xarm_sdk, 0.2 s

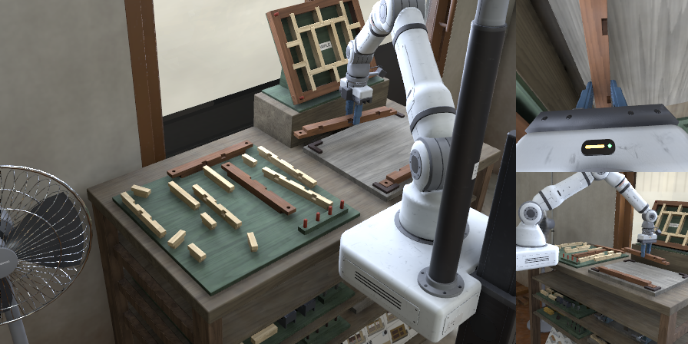R 649 -325 94, -1 1 -100, -98 19 1, 30. Camera -490 996 996, 65 -53 -54, -63 -78 1
arm.set_servo_cartesian([648.7, -325.0, 94.4, 179.2, 0.5, -100.7])
arm.set_gripper_position(229)

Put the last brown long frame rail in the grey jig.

arm.set_servo_cartesian([659.6, -374.5, 85.8, 179.8, 0.6, -93.3])
arm.set_gripper_position(0)
